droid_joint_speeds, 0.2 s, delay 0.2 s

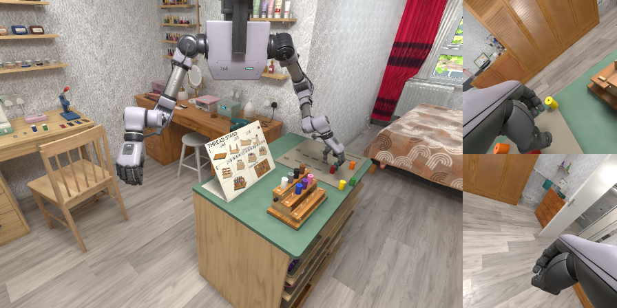R joints 11 25 104 18 -78 14, 529 -409 1007, 0 0 -100, 99 -14 0, 3, tips 15 37 125, 21 56 125, 5 55 125, -12 57 122, -30 57 109. L joints -40 36 111 -9 -54 73, 265 482 862, -4 1 -100, -75 -66 2, 39, tips 15 -20 124, 23 -73 125, 5 -73 125, -11 -40 66, -27 -38 59. Torso joints 733. Base. Camera 1251 -177 1510, -86 11 -49, 12 99 2

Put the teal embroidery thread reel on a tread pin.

[0.00, 0.00, 0.00, 0.00, 0.00, 0.00, 0.96, 0.000, 0.000, 0.000, 0.000, 0.000, 0.000, 0.000, 0.000, 0.000, 0.000, 0.000, 0.000, 0.000, 0.000, 0.000, -0.35, 0.29, -0.29, -0.09, 0.08, 1.06, 0.60, 0.000, 0.000, 0.000, 0.000, 0.000, 0.000, 0.000, 0.000, 0.000, 0.000, 0.000, 0.000, 0.000, 0.000, 0.000, 0.000, 0.000, 0.000, 0.00]
